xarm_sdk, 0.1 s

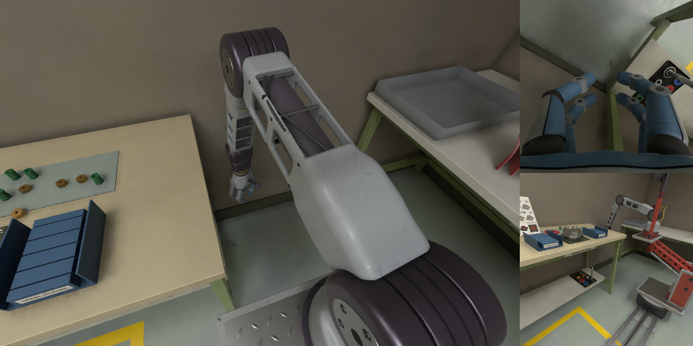R 839 49 588, -1 0 -100, -56 83 0, 30, tips 18 -23 147, 18 23 146, -18 23 147, -18 -23 146. Base. Head -19 49. Camera 288 165 1373, 62 -21 -76, -32 -95 0
arm.set_servo_cartesian([838.8, 48.7, 588.4, 179.9, -0.5, -145.7])
arm.set_gripper_position(200)
arm.move_thumb(18.4, -22.8, 146.6)
arm.move_index(18.4, 22.8, 146.3)
arm.move_middle(-18.4, 22.9, 146.5)
arm.move_ring(-18.4, -22.8, 146.3)
base.move(0.0, 0.0, 0.0)
head.move(-18.9, 49.1)

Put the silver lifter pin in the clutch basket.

arm.set_servo_cartesian([846.5, 55.7, 543.4, 180.0, 0.2, -143.2])
arm.set_gripper_position(201)
arm.move_index(18.4, 23.3, 146.4)
arm.move_middle(-18.4, 23.3, 146.6)
arm.move_ring(-18.4, -23.2, 146.4)
base.move(0.1, -0.1, 0.0)
